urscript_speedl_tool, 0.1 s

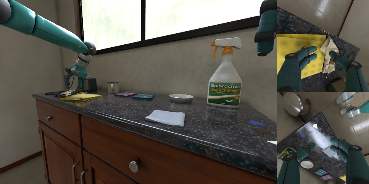R 216 -46 166, -5 99 15, -89 2 -46, 40, tips 0 -29 145, 12 28 147, -12 28 147. L -364 65 581, -50 86 12, -83 -52 19, 32, tips 0 25 145, 12 -24 146, -12 -23 147. Head 33 8. Camera 941, 0 14 99, 100 0 0

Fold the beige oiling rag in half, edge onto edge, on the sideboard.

speedl(in_tool([-0.001, 0.000, 0.000, 0.00, 0.00, 0.00]), a=5) # right
rq_move(175) # right
set_thumb([0.000, 0.000, 0.000]) # right
set_index([0.000, 0.000, 0.000]) # right
set_middle([0.000, 0.000, 0.000]) # right
speedl(in_tool([-0.001, 0.012, 0.064, 0.00, 0.00, 0.00]), a=5) # left
rq_move(197) # left
set_thumb([0.000, -0.045, -0.002]) # left
set_index([0.000, 0.035, -0.002]) # left
set_middle([0.000, 0.030, -0.002]) # left
set_head([0.00, 0.00])
